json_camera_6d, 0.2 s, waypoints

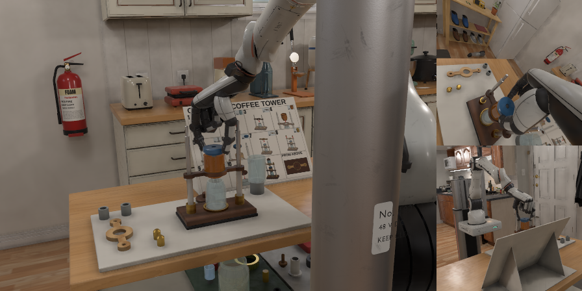R -12 -1 1037, 3 97 26, -82 -12 56, 32, tips 21 30 176, 21 102 178, 9 64 89, -14 61 80, -31 59 72. Camera 466, -4 -97 -25
{"arm": {"position": [-0.012, -0.001, 1.037], "rotation": [-0.567, 0.230, -0.791, -0.823, -0.118, 0.556], "gripper": 0.032, "thumb": [0.021, 0.030, 0.176], "index": [0.021, 0.102, 0.178], "middle": [0.009, 0.064, 0.089], "ring": [-0.014, 0.061, 0.080], "little": [-0.031, 0.059, 0.072]}}

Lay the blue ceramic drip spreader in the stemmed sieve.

{"arm": {"position": [-0.012, 0.005, 1.039], "rotation": [-0.567, 0.232, -0.791, -0.823, -0.119, 0.555], "gripper": 0.017, "thumb": [0.022, 0.041, 0.175], "index": [0.022, 0.090, 0.176], "middle": [0.009, 0.064, 0.089], "ring": [-0.014, 0.061, 0.079], "little": [-0.030, 0.059, 0.072]}}
